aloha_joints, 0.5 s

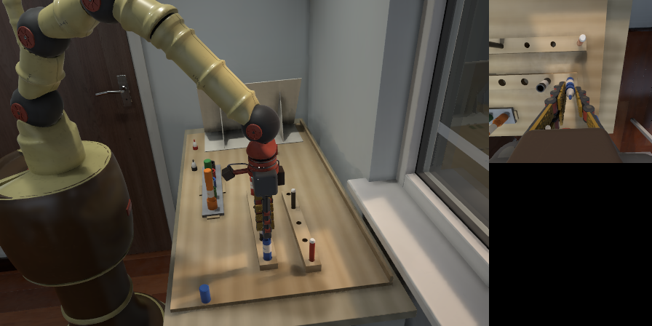R joints 28 30 29 74 0 46 -28, 613 -311 136, 0 0 -100, 0 -100 0, 20. Torso joints 274. Base. Camera 526 -1025 732, 6 87 -49, 99 -10 -7
[0.493, 0.532, 0.514, 1.290, 0.003, 0.797, -0.496, 0.15, 0.274, 0.000, 0.000, 0.000]

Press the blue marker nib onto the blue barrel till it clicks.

[0.491, 0.531, 0.519, 1.295, 0.003, 0.789, -0.494, 0.08, 0.274, 0.000, 0.000, 0.000]
